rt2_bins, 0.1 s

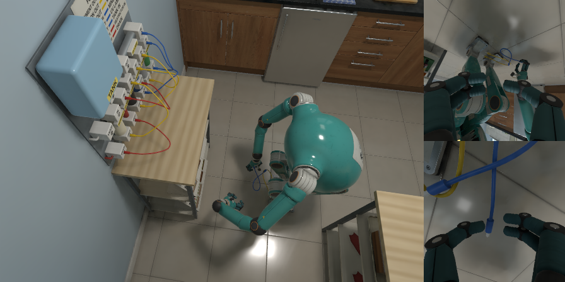R 267 -152 95, -3 3 -100, 85 53 -1, 28, tips 0 -23 130, 12 22 131, -12 22 131. L 377 211 361, -54 -46 -71, 71 -70 -9, 26, tips 0 22 129, 12 -21 130, -12 -21 130. Base. Camera 475 748 2109, 7 -48 -88, -99 -15 0

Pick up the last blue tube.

0 128 126 128 128 130 126 201 128 128 128 128 128 128 128 127 128 128 128 128 128 128 128 202 128 128 128 128 128 128 128 128 128 128 128 128
